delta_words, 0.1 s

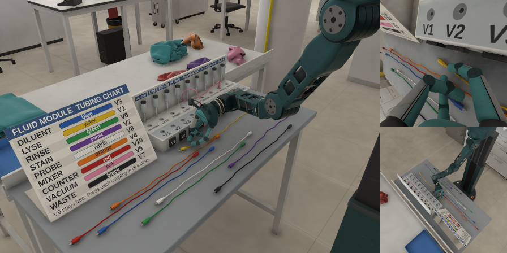R -1 705 1005, -57 77 -30, 68 64 35, 27, tips 0 30 107, 15 9 153, -15 9 152. Base. Camera 1625, 0 54 84, 100 0 0

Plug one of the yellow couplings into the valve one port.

R left 3 down 3 near 1 ccw 1 open 1t500500500i500500500m500500500 B500500500
